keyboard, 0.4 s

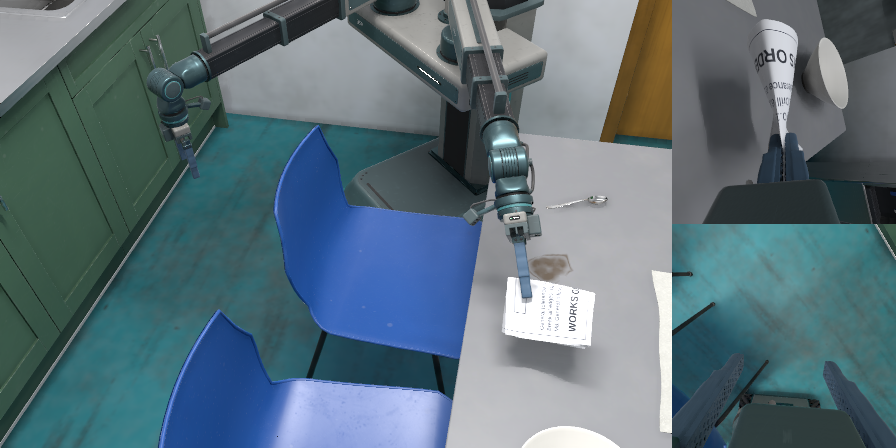R -451 1015 1263, 0 100 0, -49 0 87, 80. L 278 904 711, 4 53 -85, -29 -81 -52, 2. Camera 1756, -5 71 71, 100 7 0

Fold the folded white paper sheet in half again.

L> a1 r2
